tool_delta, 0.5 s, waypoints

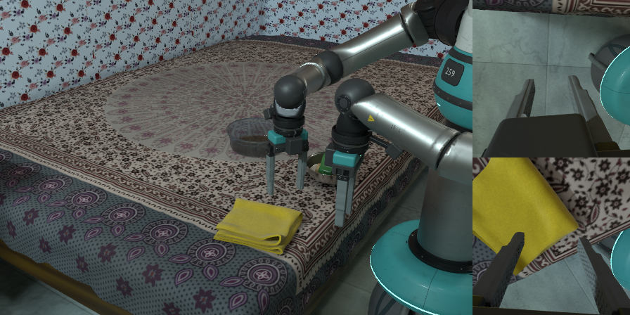R 114 588 1055, 0 100 -1, 93 0 36, 64. L 204 528 845, 1 100 0, 44 0 90, 40. Camera 689, 0 44 90, 100 0 0

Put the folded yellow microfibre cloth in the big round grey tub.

R496498571499501500500 L501500500500500500500
